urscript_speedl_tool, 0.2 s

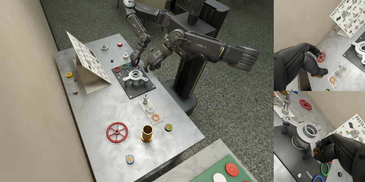R -8 804 846, 0 100 0, -73 0 -68, 9, tips 12 26 104, 20 49 105, 5 46 104, -8 36 47, -18 35 43. L 82 579 582, 0 100 0, 95 0 31, 50, tips 13 -8 105, 20 -71 105, 5 -71 105, -8 -34 56, -18 -33 50. Base. Camera 916, 0 80 60, 100 0 0

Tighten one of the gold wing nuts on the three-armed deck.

speedl(in_tool([-0.001, 0.000, 0.002, 0.01, 0.01, 0.68]), a=5) # right
rq_move(255) # right
set_thumb([0.000, 0.000, 0.000]) # right
set_index([0.000, 0.000, 0.000]) # right
set_middle([0.000, 0.000, 0.000]) # right
set_ring([0.000, 0.000, 0.000]) # right
set_little([0.000, 0.000, 0.000]) # right
speedl(in_tool([0.000, 0.000, 0.000, 0.00, 0.00, 0.00]), a=5) # left
rq_move(97) # left
set_thumb([0.000, 0.000, 0.000]) # left
set_index([0.000, 0.000, 0.000]) # left
set_middle([0.000, 0.000, 0.000]) # left
set_ring([0.000, 0.000, 0.000]) # left
set_little([0.000, 0.000, 0.000]) # left
set_base([0.000, 0.000, 0.00])
